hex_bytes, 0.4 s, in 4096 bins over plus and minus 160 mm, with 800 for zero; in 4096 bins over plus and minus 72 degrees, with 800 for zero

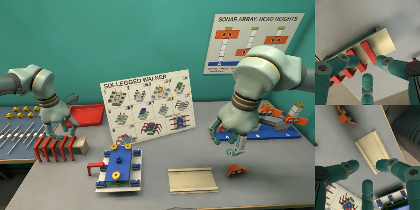R 206 377 292, 0 100 0, -84 0 -55, 31, tips 0 -23 147, 20 11 147, -20 12 147. L -365 472 419, 0 100 0, 100 0 4, 28, tips 0 22 147, 19 -11 147, -18 -11 147. Base. Head -13 38. Camera 602, 0 62 79, 100 0 0

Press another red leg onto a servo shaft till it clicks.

800800800800800800C8F80080080080080080080080080080580397C800800800CE0800800800800800800800800800800800800800800
